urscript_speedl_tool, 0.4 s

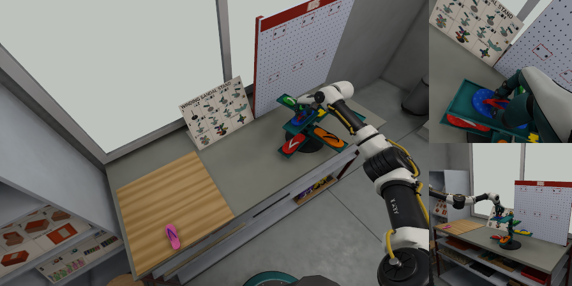R 315 739 683, -5 100 -2, -56 -1 83, 12, tips 16 31 124, 24 53 126, 6 64 124, -10 43 56, -22 42 51. Base. Camera 1025, -10 79 60, 99 12 0

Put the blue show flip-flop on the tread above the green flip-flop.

speedl(in_tool([0.004, -0.003, 0.009, -0.03, -0.01, -0.15]), a=5)
rq_move(255)
set_thumb([-0.004, -0.001, 0.001])
set_index([0.001, -0.005, -0.003])
set_middle([0.000, 0.000, 0.000])
set_ring([0.000, 0.000, 0.000])
set_little([0.000, 0.000, 0.000])
set_base([0.000, 0.000, 0.000])
